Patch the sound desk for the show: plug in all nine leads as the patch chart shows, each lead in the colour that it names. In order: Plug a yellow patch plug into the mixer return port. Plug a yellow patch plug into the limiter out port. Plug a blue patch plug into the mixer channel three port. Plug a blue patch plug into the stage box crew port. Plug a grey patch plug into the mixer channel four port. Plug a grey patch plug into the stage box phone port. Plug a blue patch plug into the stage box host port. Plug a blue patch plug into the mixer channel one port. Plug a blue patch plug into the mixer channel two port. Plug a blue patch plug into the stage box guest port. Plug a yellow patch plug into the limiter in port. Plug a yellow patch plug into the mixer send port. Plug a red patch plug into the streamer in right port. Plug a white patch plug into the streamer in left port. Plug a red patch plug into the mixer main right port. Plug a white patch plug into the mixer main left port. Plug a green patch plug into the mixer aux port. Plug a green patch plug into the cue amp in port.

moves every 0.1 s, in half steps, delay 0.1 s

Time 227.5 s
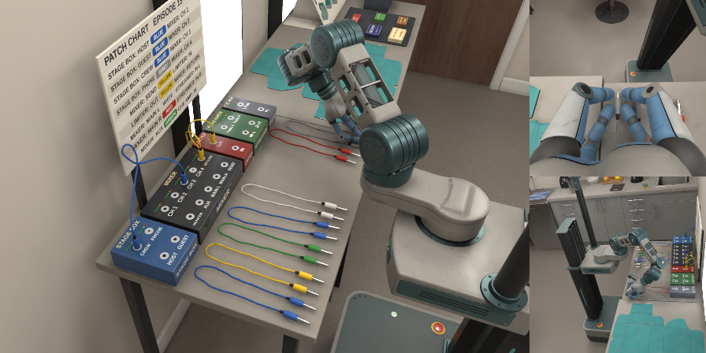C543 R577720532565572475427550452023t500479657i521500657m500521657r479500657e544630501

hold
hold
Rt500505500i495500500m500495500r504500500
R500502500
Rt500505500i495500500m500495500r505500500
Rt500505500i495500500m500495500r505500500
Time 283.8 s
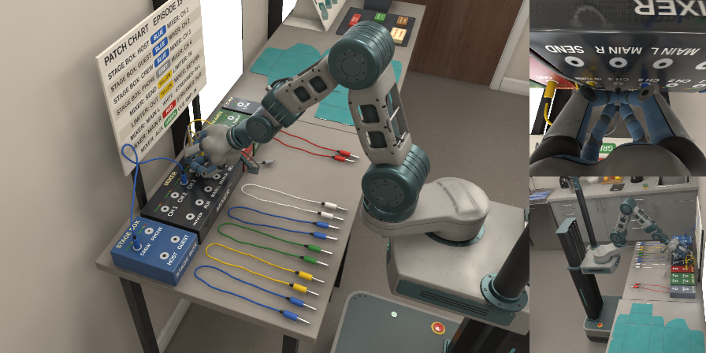C543 R458703481431567528430450449010t500486657i514500657m500514657r485500657e545605441

R497500501496500494500
R497502501497500492500
R497502501499500493500
hold
hold
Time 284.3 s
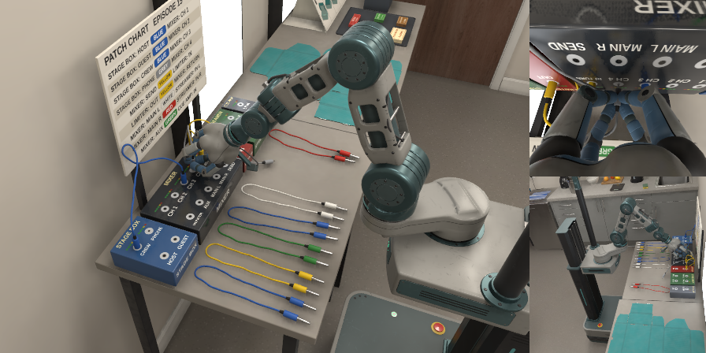C543 R458703482435571527428453450009t500486657i514500657m500514657r485500657e545604441

hold
R498508499
R498512499
R500512500
R500512500
R500512500
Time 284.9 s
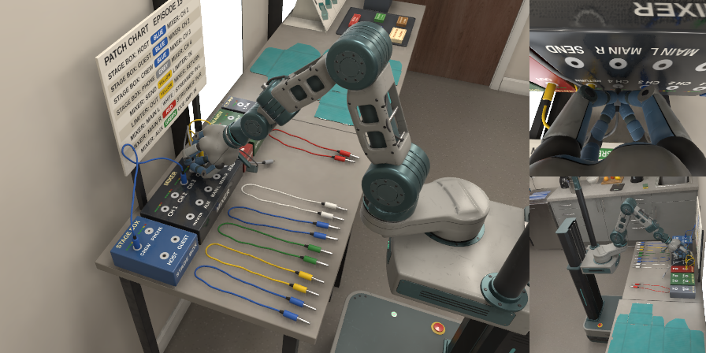C543 R458704482435571527428453450009t500486656i514500657m500514657r485500657e544605441

R500514500
R500516500
hold
R500516500
hold
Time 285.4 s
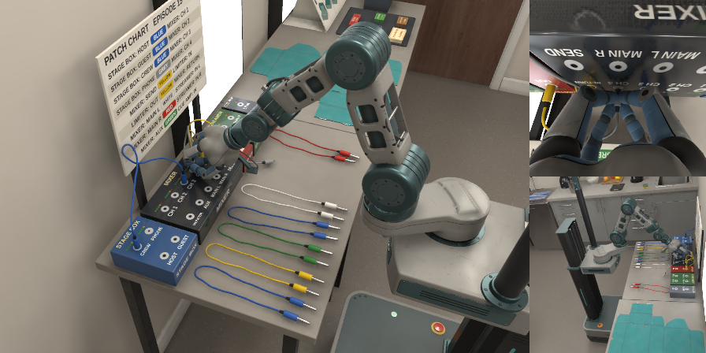C543 R458705482434570527428452450009t500486656i514500657m500515657r485500657e543605442

R500516500
R500514500
R500514500
R500514500
R500516500
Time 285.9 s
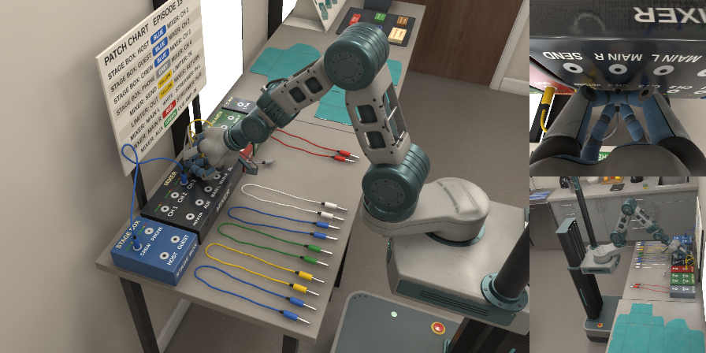C543 R458706482434570527428452450009t500486656i514500657m500515657r485500657e543606442

hold
R500516500
hold
hold
R500514500
R500512500
R502510501
hold
R502510501
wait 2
R502506501
R502502501
R502498501
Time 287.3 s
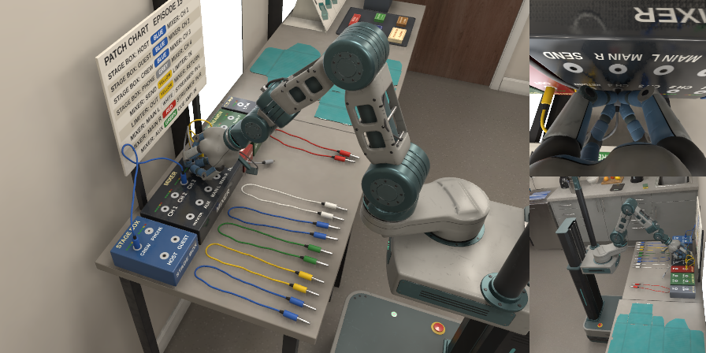C543 R458706482435571527428452450009t500486656i514500657m500515657r485500657e543605442

R502494501
R502492501
R500492500
R500490500t500508496i485500492
hold
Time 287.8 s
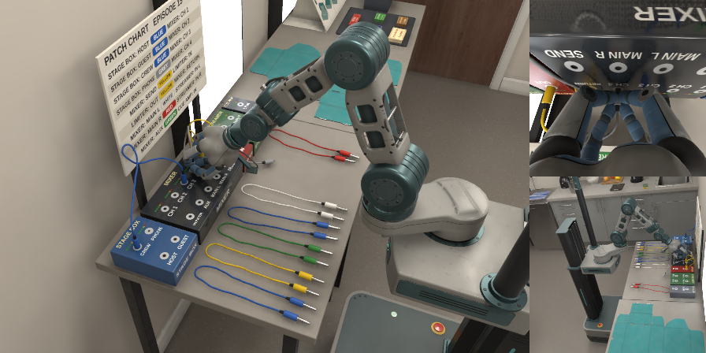C543 R458705482435571527427453450009t500486656i514500657m500514657r485500657e544605442

hold
hold
hold
hold
hold
R503496499t500509496m501487493r513500493
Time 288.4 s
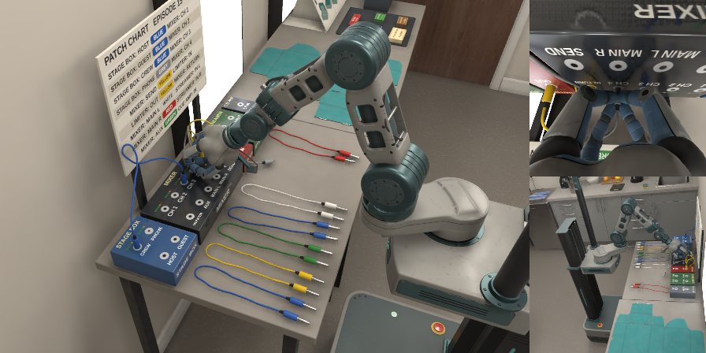C543 R458705482435571527427453450009t500486656i514500657m500514657r486500657e544605442

hold
Rt500505498i492500496m500494497r507500497
Rt500500499i501500500m500501500r499500500
Rt500498500i502500500m500502500r498500500
Rt500496500i504500500m500504500r496500500
Rt500493500i506500500m500507500r493500500
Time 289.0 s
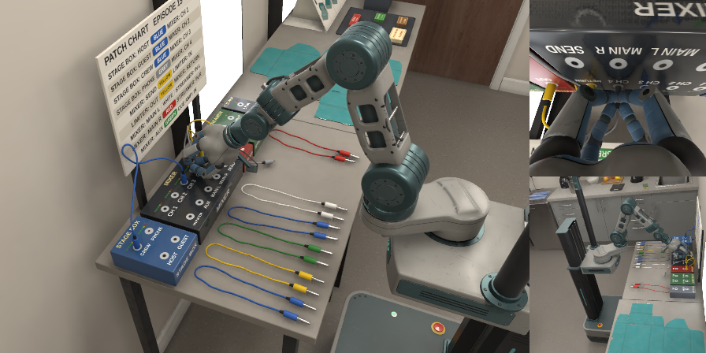C543 R458704482435571527428452450012t500484657i516500658m500515657r484500657e544605442

Ri506500500
Ri504500500
Rt500499501
hold
R502500501
R504496500
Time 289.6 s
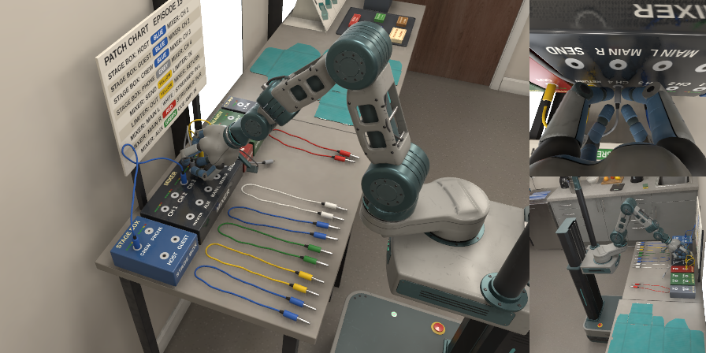C543 R458704481435571527428453450025t500478658i522500657m500522657r478500657e544605441

R508494497
R516484494497498496500
R527468490494492489500
R538456489492490485500
R544448485490488484500
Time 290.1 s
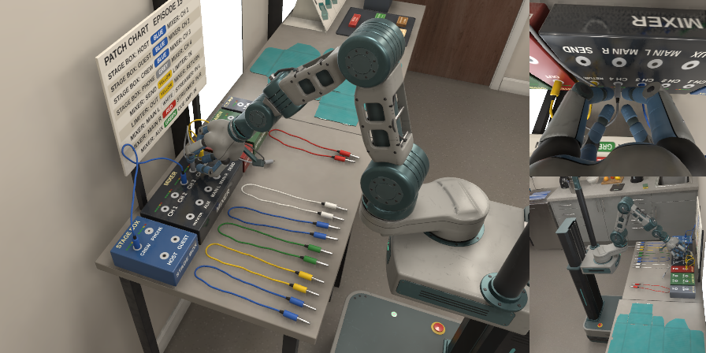C543 R463699480438575523427455449025t500478658i522500657m500522657r478500657e549602440

R547456484495488482500
R546476486504488482500
R542492491512486484500
R539498496519484483500
R541502502524486482500
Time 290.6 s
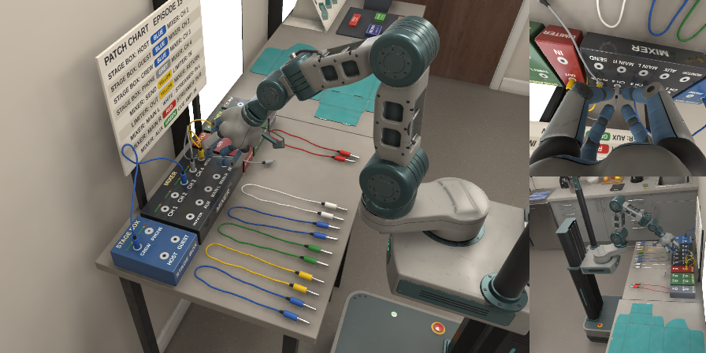C543 R475692476447583519428468439025t500478658i522500657m500522657r478500657e562599435

R542502509524486482500
R544504514522486482500
R544504519522486482500
R543504522522484482500
R544506525522484482500
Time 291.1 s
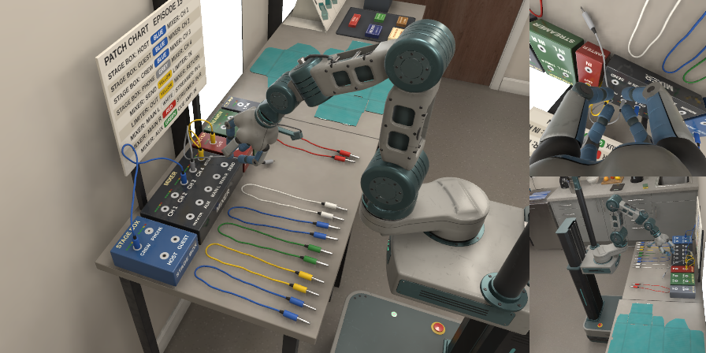C543 R487693480457585530434494425025t500478658i522500657m500522657r478500657e567598430

R543508527521486479500
R541508526521486479500
R539508525519486478500
R538508527516488479500
R536514528510490478500
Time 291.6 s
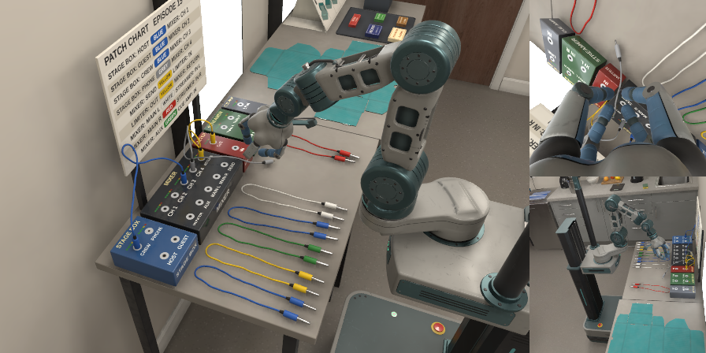C543 R499695487469586541447520418025t500478658i522500657m500522657r478500657e569598429

R533524529506494478500
R532534531501496478500
R531542532499496478500
R530548534499496478500
R530554534499496478500
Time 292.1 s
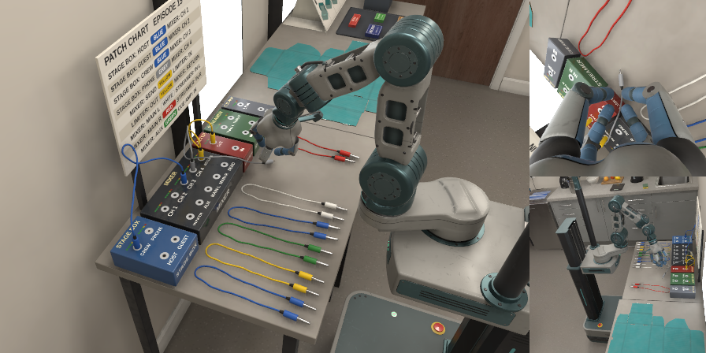C543 R509705497486589542459534415025t500478658i522500657m500522657r478500657e561599437

R525550532500496480500
R518536524500496487500
R511522514499498493500
hold
R501502503
